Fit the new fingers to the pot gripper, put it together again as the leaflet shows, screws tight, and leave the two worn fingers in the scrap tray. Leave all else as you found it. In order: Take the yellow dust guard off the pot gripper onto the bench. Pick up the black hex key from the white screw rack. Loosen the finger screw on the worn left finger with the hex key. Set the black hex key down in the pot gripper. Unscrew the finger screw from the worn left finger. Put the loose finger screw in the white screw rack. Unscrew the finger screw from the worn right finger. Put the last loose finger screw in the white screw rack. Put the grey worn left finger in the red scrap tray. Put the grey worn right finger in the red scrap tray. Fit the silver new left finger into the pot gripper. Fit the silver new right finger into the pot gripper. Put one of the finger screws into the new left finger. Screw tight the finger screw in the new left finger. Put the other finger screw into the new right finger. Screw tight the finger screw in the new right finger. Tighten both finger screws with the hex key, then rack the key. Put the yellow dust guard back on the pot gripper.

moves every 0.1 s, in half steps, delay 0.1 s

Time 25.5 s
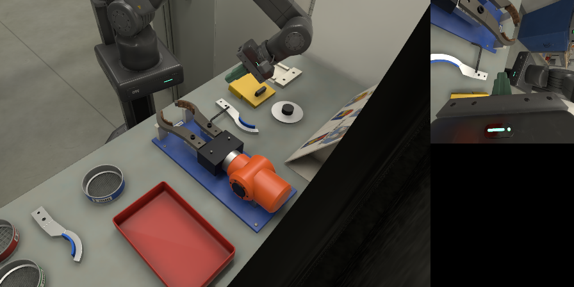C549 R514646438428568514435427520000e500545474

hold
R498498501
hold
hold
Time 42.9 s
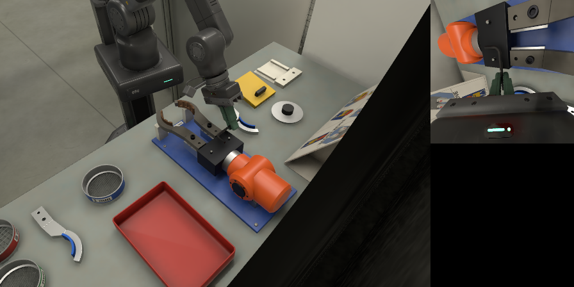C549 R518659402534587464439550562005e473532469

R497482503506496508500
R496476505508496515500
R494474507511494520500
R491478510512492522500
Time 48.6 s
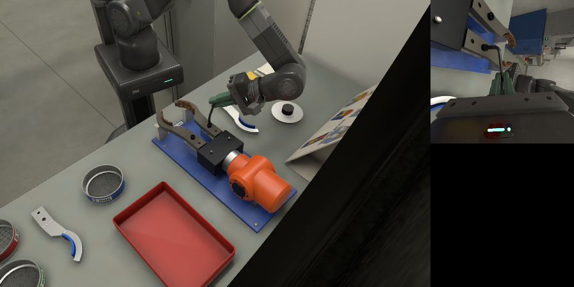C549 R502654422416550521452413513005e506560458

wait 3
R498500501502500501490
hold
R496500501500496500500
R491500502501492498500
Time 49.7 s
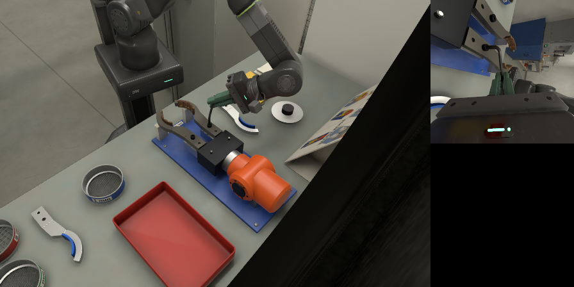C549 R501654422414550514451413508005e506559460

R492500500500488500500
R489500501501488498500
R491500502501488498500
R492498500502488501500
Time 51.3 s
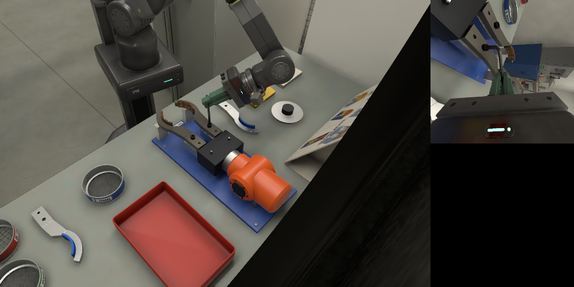C549 R497654421413549491451413495005e505554466

R490500499500486500500
R490500499501484498500
R490500497502484499500
R490498497502484501500
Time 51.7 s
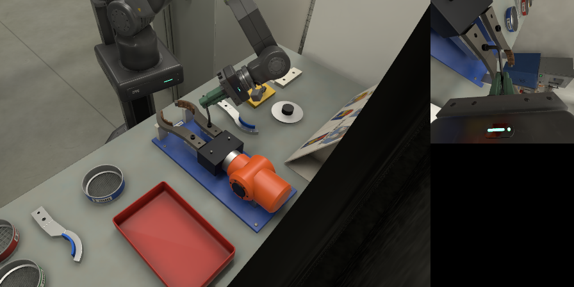C549 R495654421415550481452413489005e504552468

R490498497500484500500
R490498497500484500500
R490498497500486500500
hold
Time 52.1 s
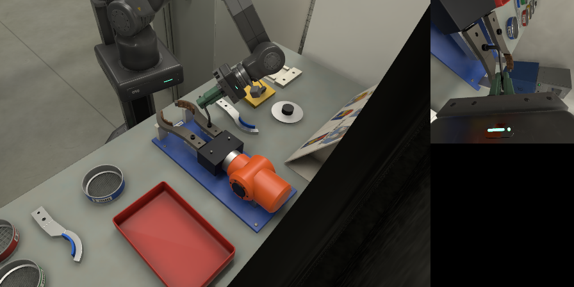C549 R493654420418549471454413484005e503549470

hold
hold
R490500497500486500500
R485498493500472500500
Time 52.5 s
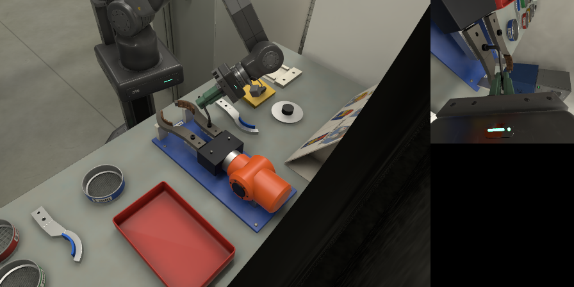C549 R493654420419549469454413482005e502549471

R484498489501468498500
R484498489502468501500
R485498487500468500500
R485500487500468500500
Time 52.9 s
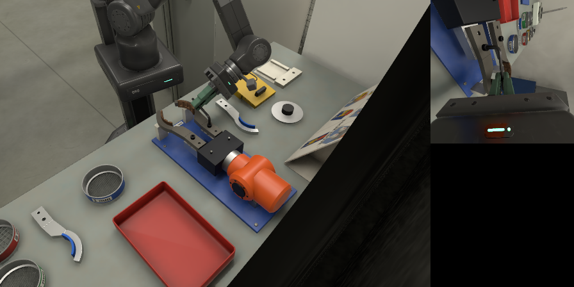C549 R490654417430549448461413471005e498544474

R486498485500468500500
R488498486500468500500
R490498484500470500500
R490498484500470500500
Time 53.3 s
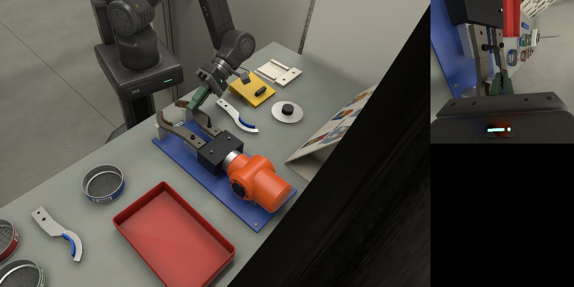C549 R488654414443549434468413463005e494541474

R493498483500470500500
R493500483500470500500
R494500484500468500500
R495498482500468500500
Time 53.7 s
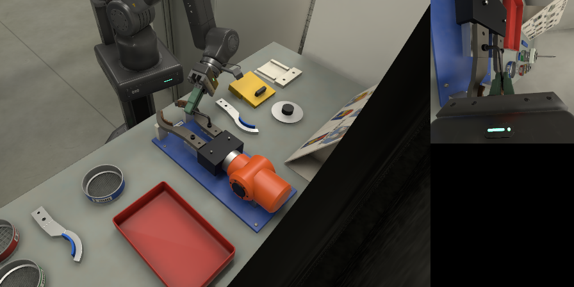C549 R486653411460549423477413456005e488538472

R497498482500468500500
R498500485500472500500
R498500491499482502500
hold
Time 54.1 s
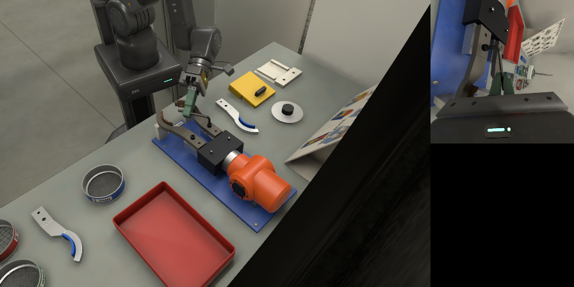C549 R485653407478549416488413452005e479536465

hold
hold
R500498500500500500504
R500494500
R498490499
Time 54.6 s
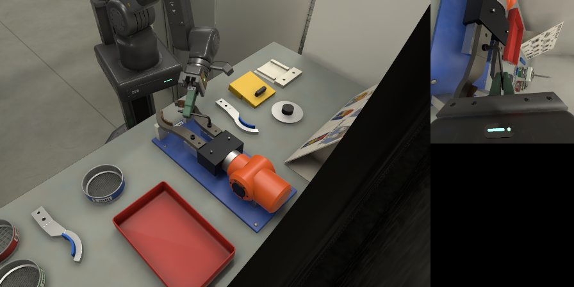C549 R485653407478549416488413452005e479536465

R498488499
R498486501
R499486502
R499486502
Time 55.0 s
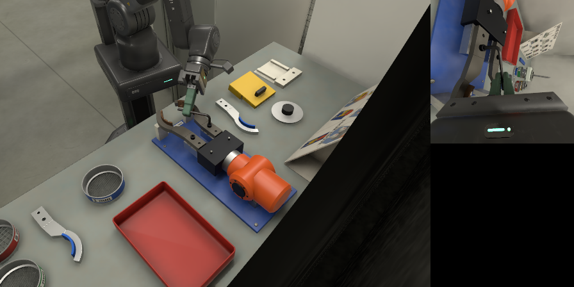C549 R485651407478549416488413452005e477535467

R498488501
R498492501
R498494499
R500496500
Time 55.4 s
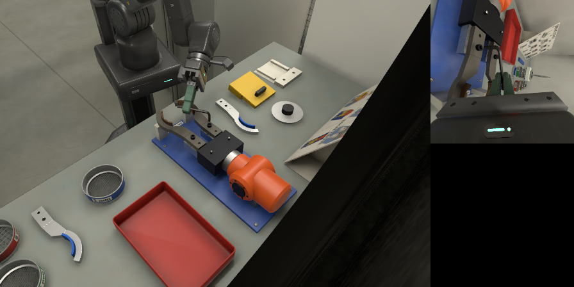C549 R485649407478549416488413452005e476533469

hold
hold
hold
R496500501500504500500
R494500500500508500500
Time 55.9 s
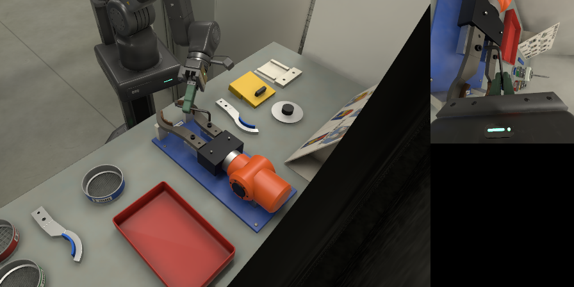C549 R485649407478549416488413452005e475533469

R492498500500514500500
R490496499500518500500
R489496497500522500500
R486498498500524500500
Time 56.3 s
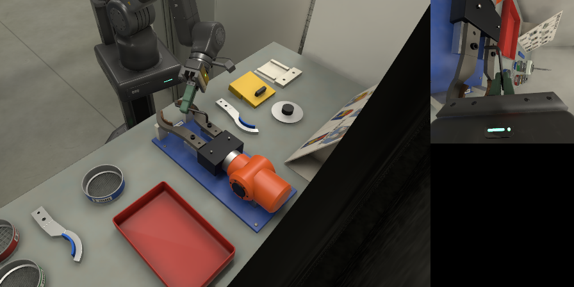C549 R483648407469549419483413454005e477533470

R485500500500524500500
R485500500500524500500
R487500496500524500500
R485500493500524500500
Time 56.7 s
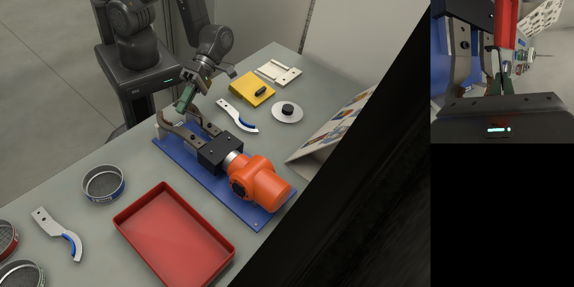C549 R481648406455550426475413457005e481535471

R483502493500526500500
R483504493500524500500
R487506494498520499500
R491506495498514499500
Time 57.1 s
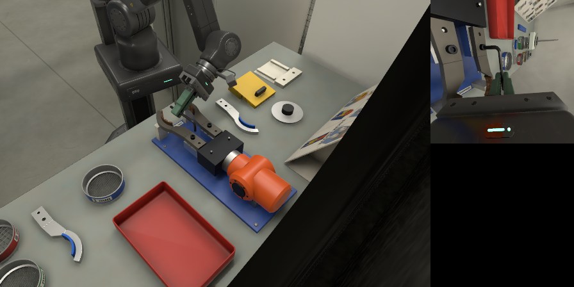C549 R478649404442550435467413462005e484537469

R494508498500508500500
R496508499
R498506501
hold
